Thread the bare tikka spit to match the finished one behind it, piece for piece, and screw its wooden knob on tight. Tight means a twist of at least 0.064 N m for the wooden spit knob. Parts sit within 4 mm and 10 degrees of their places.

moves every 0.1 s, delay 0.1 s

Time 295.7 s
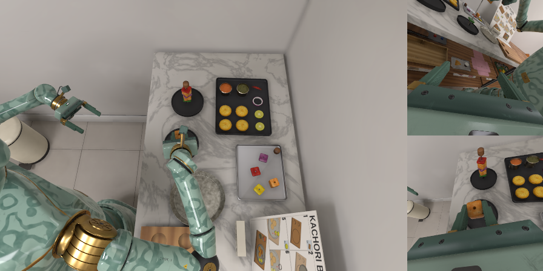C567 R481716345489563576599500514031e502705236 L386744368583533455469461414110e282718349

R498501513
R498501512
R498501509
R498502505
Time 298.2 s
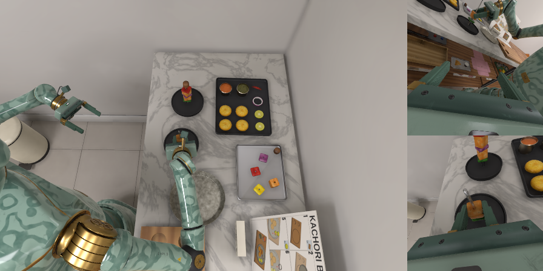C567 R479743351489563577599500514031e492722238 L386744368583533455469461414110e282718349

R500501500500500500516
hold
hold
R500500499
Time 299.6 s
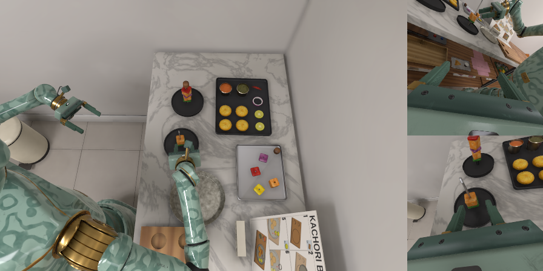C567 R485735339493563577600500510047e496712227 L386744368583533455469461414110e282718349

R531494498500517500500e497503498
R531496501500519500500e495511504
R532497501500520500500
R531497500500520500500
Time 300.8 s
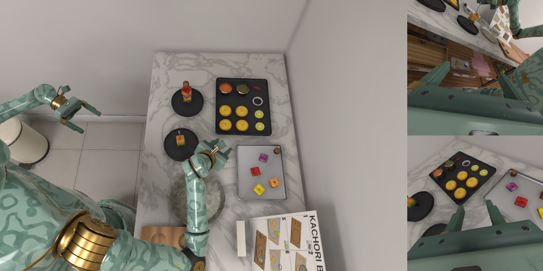C567 R526730338553563557573500432050e492721239 L386744368583533455469461414110e282718349

R529497498500519499500
R529496498500520500500
R529496498500520500500
R528497498500519500500
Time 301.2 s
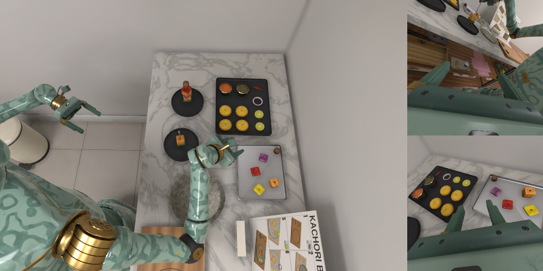C567 R537729337565563542554500416050e492723247 L386744368583533455469461414110e282718349

R528498498500519499500
R528499497500519499500
R528502497500519499500
R526506497500519500500
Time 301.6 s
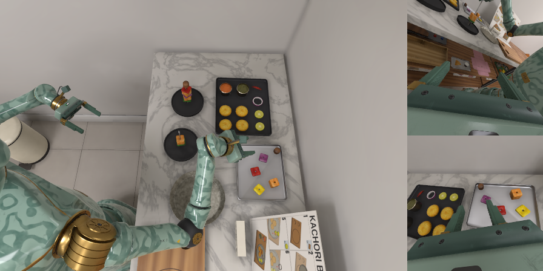C567 R551729336576562520525500403050e491723261 L386744368583533455469461414110e282718349

R525509497500519500500
R523512497500519499500
R521515497500519499500
R518518497500519499500
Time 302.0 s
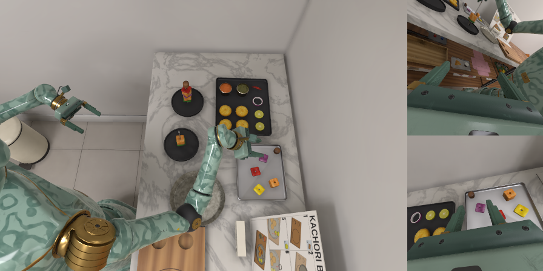C567 R560734335578562500501499400050e490721270 L386744368583533455469461414110e282718349

R516521497501519500500
R513524497501518500500
R511525498500516500500
R508521499500510500500
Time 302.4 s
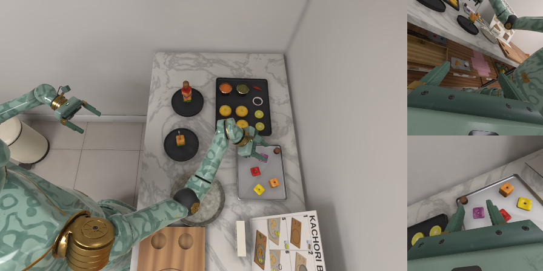C567 R567744333575562477471500404050e488715285 L386744368583533455469461414110e282718349

R506515499500504499500
R503508499
R501503500500500500500
R500500500
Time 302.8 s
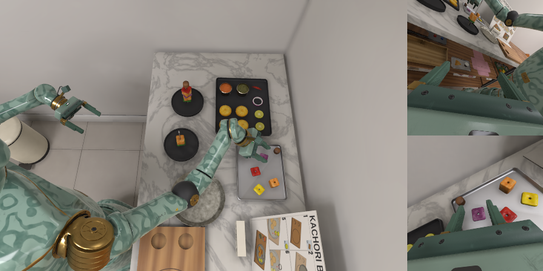C567 R569748333574562474467500405050e488713287 L386744368583533455469461414110e282718349

hold
hold
R500507499
R499514499501500501500
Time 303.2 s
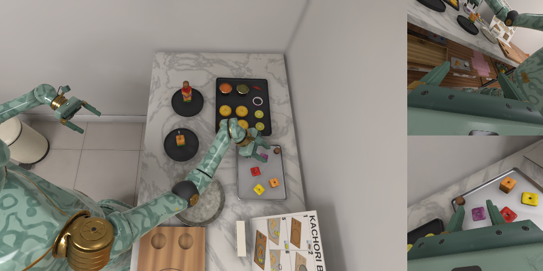C567 R569749333574562474467500405050e487713288 L386744368583533455469461414110e282718349

R499517499
R499515499
R500512500
R500508500
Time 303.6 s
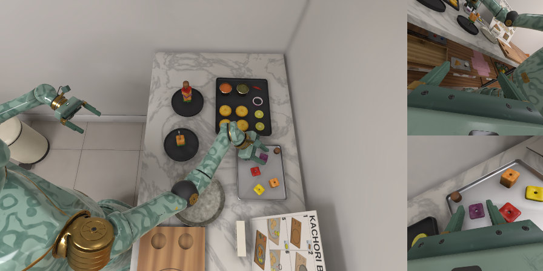C567 R569756333574562475467500405050e487713288 L386744368583533455469461414110e282718349

hold
R499501500
R499500500500500500480
hold
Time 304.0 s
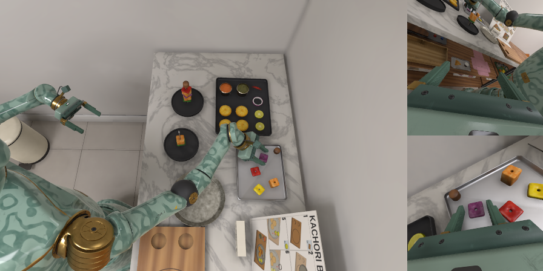C567 R569757333574563475467500405049e487713288 L386744368583533455469461414110e282718349

hold
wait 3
R500492499
R500483500
R500474500500496500500
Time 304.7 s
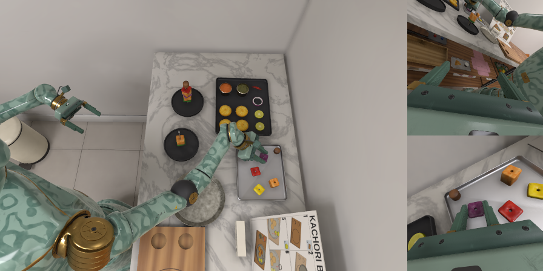C567 R569755333574562475468500405034e487713288 L386744368583533455469461414110e282718349

R498469501500491500500
R494469501500486500500
R489473503500483500500
R483478503500481499500
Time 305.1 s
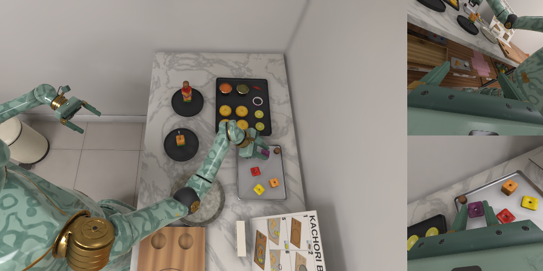C567 R567743334577563486482500402034e489718278 L386744368583533455469461414110e282718349

R478482503500481499500
R475486503500481500500
R474488504499481501500
R473489504500481500500
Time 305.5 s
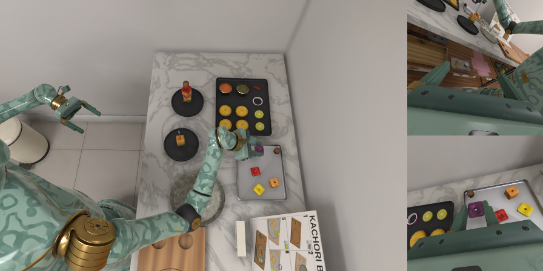C567 R559736335578562506507501400034e489722268 L386744368583533455469461414110e282718349

R473489504500481500500
R472489504500480500500
R472489504500480501500
R472489503500480501500
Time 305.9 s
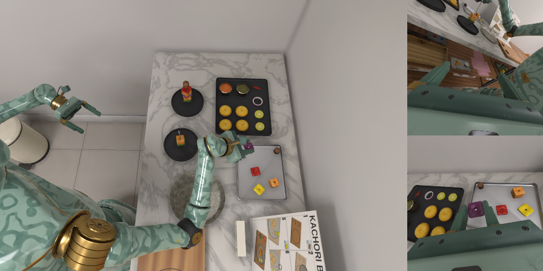C567 R547731337574562527534500406034e491724257 L386744368583533455469461414110e282718349

R472489503500481500500
R471489503500481500500
R471489504500480501500
R470489503500480501500e505492481
